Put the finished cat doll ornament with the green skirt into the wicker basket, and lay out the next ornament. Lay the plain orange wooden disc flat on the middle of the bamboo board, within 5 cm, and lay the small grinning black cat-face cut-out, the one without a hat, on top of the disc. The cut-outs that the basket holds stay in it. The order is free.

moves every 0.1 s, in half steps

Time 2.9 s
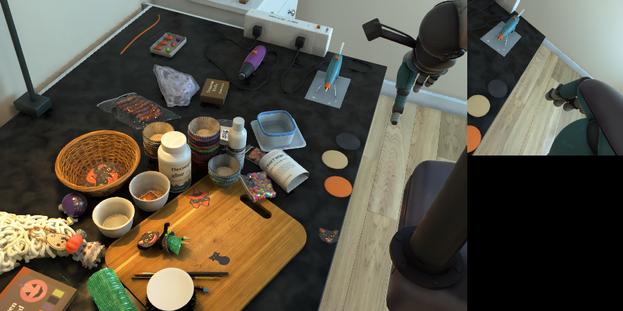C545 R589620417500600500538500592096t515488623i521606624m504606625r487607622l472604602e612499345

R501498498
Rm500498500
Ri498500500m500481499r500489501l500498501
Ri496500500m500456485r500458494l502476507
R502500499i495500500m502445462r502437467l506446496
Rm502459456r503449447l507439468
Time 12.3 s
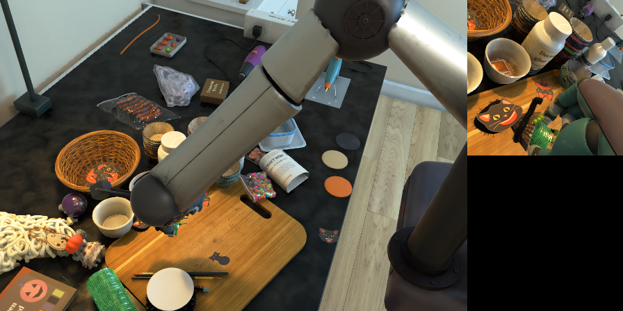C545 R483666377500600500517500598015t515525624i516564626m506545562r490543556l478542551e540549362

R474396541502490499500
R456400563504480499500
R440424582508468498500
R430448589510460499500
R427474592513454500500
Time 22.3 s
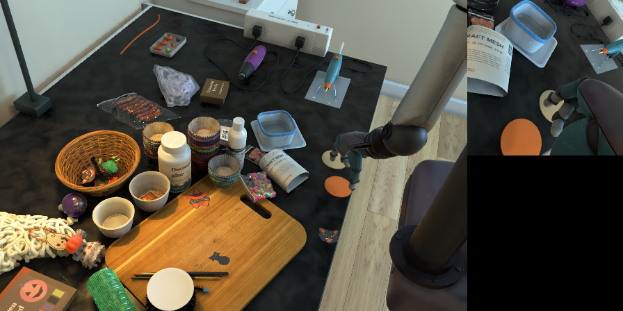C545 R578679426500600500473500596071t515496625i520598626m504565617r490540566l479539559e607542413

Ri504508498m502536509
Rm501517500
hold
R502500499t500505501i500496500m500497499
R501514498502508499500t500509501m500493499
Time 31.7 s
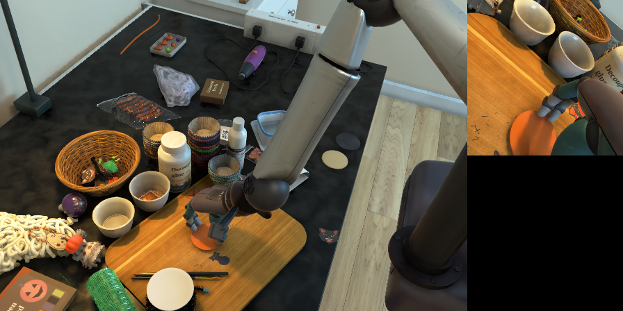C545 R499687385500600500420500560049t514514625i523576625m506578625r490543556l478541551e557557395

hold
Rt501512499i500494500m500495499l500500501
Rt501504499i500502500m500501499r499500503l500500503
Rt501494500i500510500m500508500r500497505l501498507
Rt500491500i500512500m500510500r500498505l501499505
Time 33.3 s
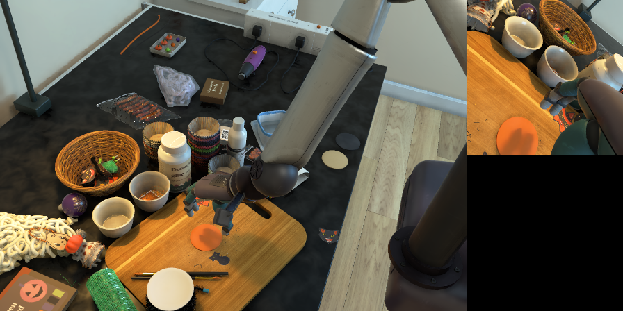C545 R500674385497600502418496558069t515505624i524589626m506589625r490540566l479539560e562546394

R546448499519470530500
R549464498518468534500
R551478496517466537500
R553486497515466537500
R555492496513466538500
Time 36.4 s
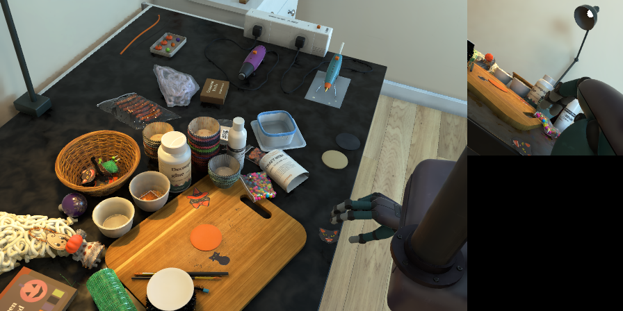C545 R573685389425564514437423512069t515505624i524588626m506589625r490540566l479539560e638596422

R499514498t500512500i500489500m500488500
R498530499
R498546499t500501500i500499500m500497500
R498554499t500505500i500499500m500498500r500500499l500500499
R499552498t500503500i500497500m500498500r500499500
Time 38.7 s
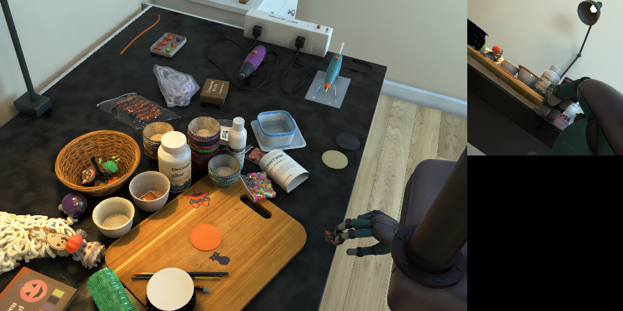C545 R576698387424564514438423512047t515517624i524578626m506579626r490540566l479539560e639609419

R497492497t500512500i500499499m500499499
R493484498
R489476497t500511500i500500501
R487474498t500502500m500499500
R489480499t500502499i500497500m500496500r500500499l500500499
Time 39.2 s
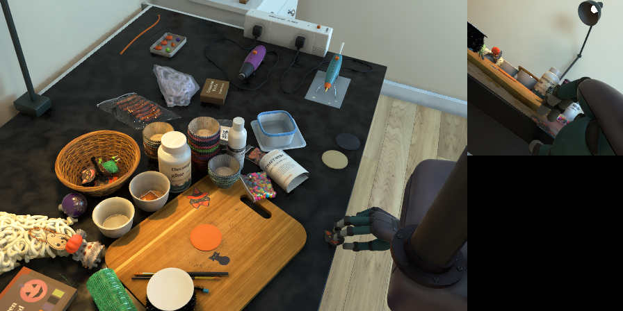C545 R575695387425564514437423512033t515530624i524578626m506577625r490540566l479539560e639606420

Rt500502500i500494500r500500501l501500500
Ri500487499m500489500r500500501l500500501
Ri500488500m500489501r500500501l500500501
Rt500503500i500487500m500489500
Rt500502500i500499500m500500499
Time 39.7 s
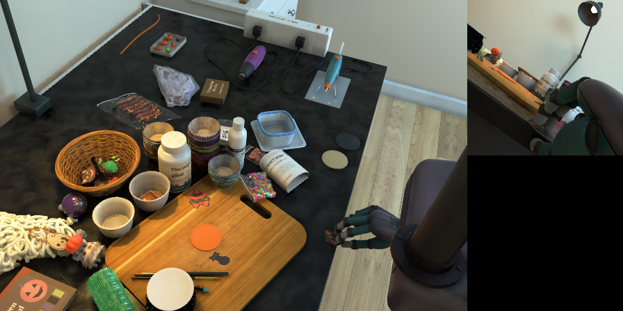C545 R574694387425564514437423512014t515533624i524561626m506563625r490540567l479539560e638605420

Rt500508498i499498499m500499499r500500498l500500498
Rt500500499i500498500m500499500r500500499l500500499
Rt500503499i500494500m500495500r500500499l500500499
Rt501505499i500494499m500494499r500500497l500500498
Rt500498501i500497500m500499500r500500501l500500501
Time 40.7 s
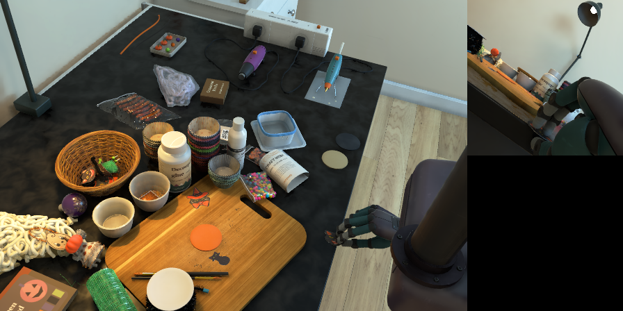C545 R574693387425564514437423512007t515535624i524557625m506557625r490540566l479539560e638604420

R503470497t501508498i499496499r500500497l501500497
R503456497t501507498i499496499m500498499r500500497
R503448497t500506498m500497498r500500497l501501497
R503442497i500497499r500500497l500500497
R503442497t500505499i500497499m499497499r500500497
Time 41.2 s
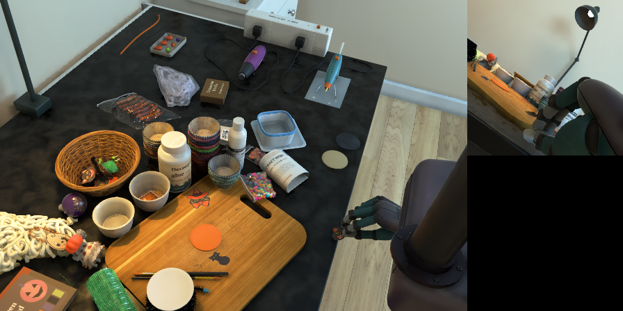C545 R575685387425564514437423512000t516542622i523554624m507555623r490540561l479539555e639597421

R503454497t500504499r500500497l500500498
Ri499497499r500500497l500501498
Rt500505499i499496499m500497499l501501498
Rr500501498l500501498
Rm500497499
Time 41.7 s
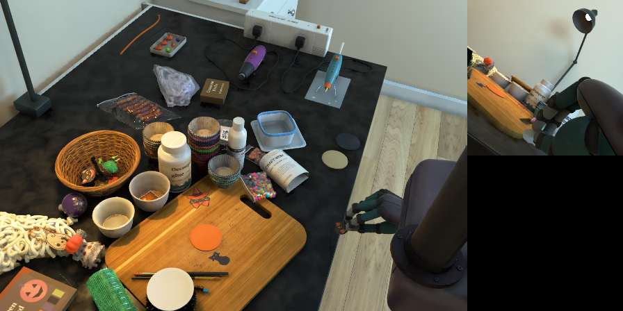C545 R575680387425564514437423512000t515542623i523554625m506554624r491540558l479541552e639592422

Rt500506498i499495499m500496499
R499498498r499501499l500501499
R499484496i499495498e492490502
R494466495t500507498i499494498m500496498r499501499
R474448495500498500500
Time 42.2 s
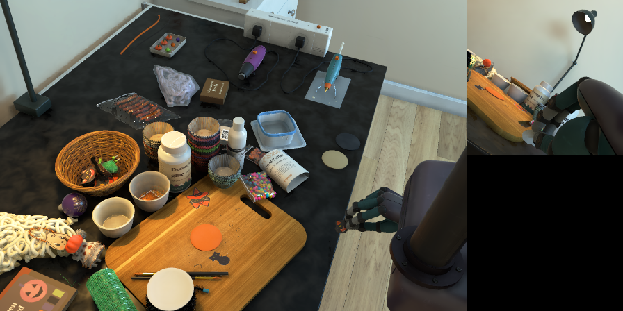C545 R575678387425564514437423512000t515542623i523553625m506554625r490542556l478542551e638591422

R447436497499494498500
R414444498500484494500t500508497m499495498r500502499
R389458499499470488500
R375476499499460484500
R368488499501456481500
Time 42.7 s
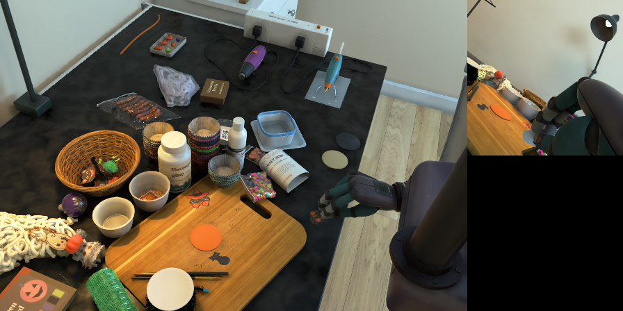C545 R557670387428569502431428502000t515542623i523552625m506553625r490543556l478542551e625576424

R364494498501460483500
R359496495502466485500e370444484
R355496494501476489500
R351496495
R353498495
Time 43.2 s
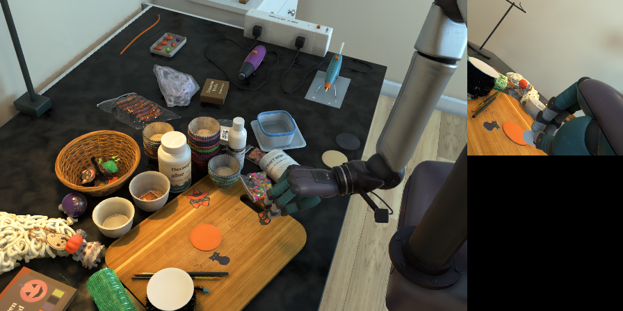C545 R529669386435575489426434487000t515542623i523552625m506553625r490543556l478542551e601566422

R355498494
R369506492
R383514492
R407530494
R429542493
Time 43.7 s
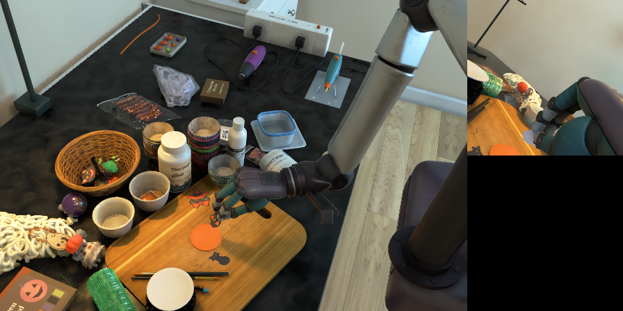C545 R505672385435575488426434487000t515542623i523552625m506553625r490543556l478542551e587570419

R455548494
R474550495
R491544496
R499534496
R501522498
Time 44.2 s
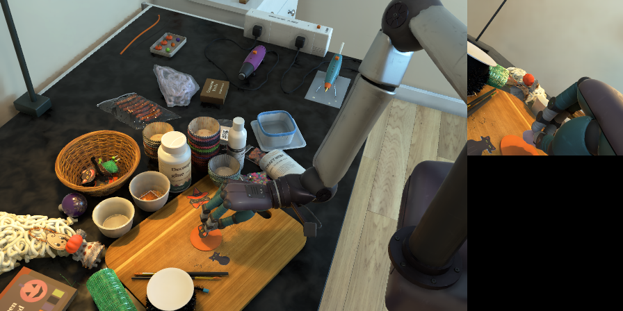C545 R501681384435575489426434487000t515542623i523552625m506553625r490543556l478542551e582580418

hold
hold
R501500498
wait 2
Rt500505498i500496498m500498499
Rt500501500i500499500m500499500
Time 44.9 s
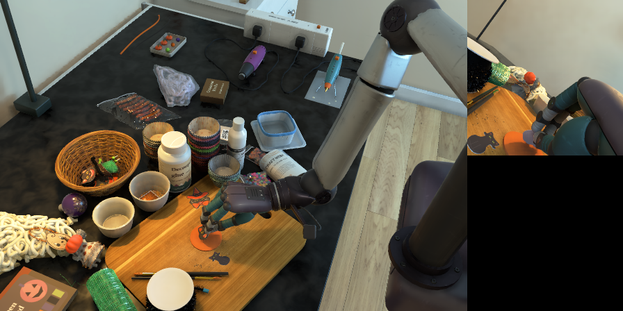C545 R501682384435575489426434487000t515541623i523552625m506553625r490543556l478542551e582581418

Rt500498500i500502500m500502500
Rt500496500i500504500m500504500
Rt500492500i501510500m500508500r500499501l500499501
Rt500486500i500515500m500513500r500499502
Ri500512500r500498506l501498505
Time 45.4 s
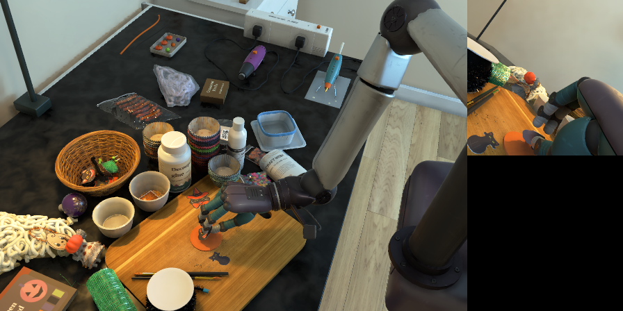C545 R501682384435575489426434487014t515533624i524562625m506562625r490542557l478541552e582581418

Rr500499504l501499504
Rr500499507
Rt500499501r500499505l501499503
Rr500499504
Rl500499502
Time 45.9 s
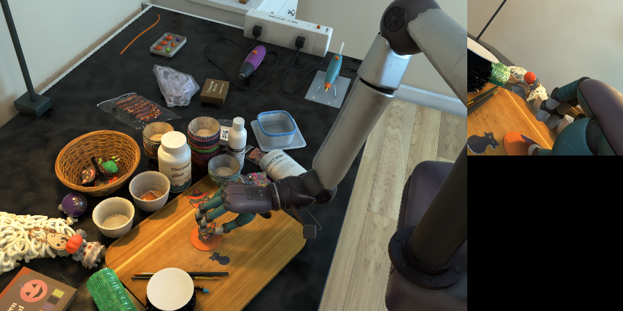C545 R501682384435575489426434487028t515525624i524569625m506568625r490540565l479539557e582581418

R504496499r500500501l500500502
R508490500m501500500
R517482501
R525470501
R534456503
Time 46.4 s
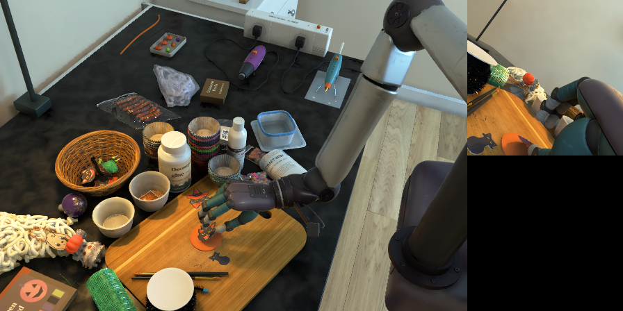C545 R503680385435575489426434487028t515525625i524569625m507568625r490540566l479539559e584579419

R540442503
R543426506
R548412507
R550404508
R552404508
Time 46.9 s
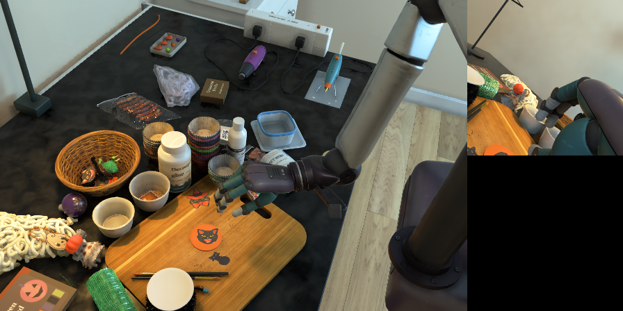C545 R511666386435575489426434488028t515525625i524569625m507568625r490540566l479539559e591564419

R550410506
R545422504
R536434502
R529448500e521444479
R520462498
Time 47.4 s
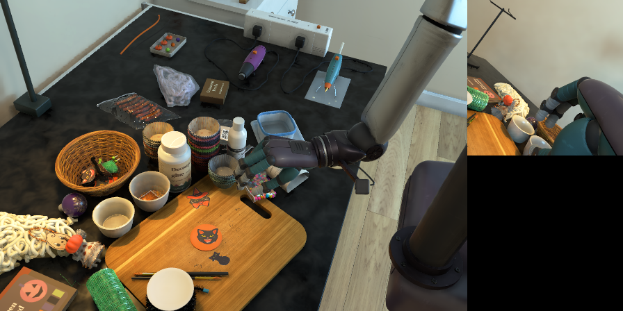C545 R519651388435575489426434487028t515525625i524569625m507568625r490540566l479539559e599549415

R512476499
hold
hold
hold
hold
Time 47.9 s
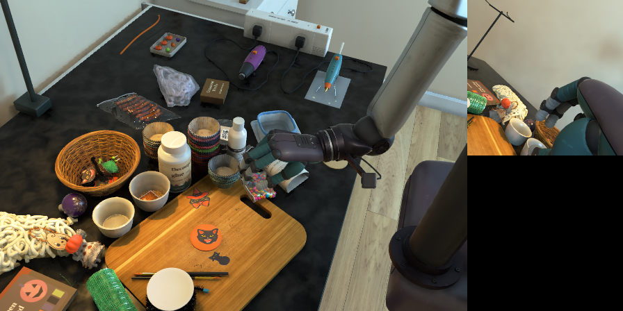C545 R521648388435575489426434488028t515525625i524569625m507568625r490540566l479539559e600545414

hold
hold
hold
hold
hold
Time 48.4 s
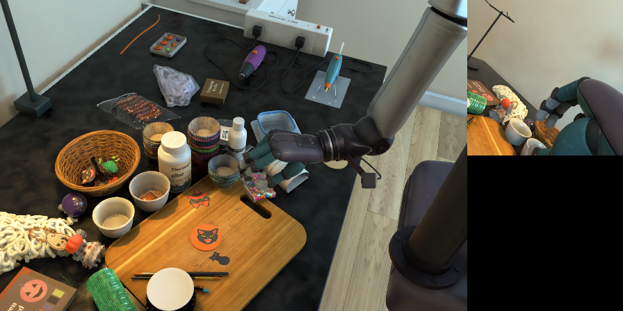C545 R521648388435575489426434487028t515525625i524569625m507568625r490540566l479539559e600545414

done
